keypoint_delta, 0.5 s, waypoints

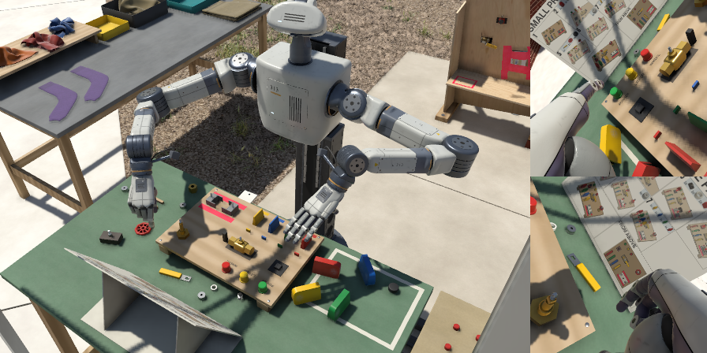R -370 1045 1034, 2 100 1, 4 1 -100, 32, tips 15 15 124, 15 79 125, 7 43 73, -10 40 64, -22 40 57. L 117 1006 952, 0 100 0, 82 0 57, 96, tips 17 31 114, 27 -143 97, 4 -154 102, -18 -145 97, -38 -123 85. Base. Camera 2013, -2 65 76, 100 3 0

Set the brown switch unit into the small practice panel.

R340548526499500503493499494t500499500i500500500m500500500r500500503l500500502 L500500500t500501499i500500500l500499500 B500500500
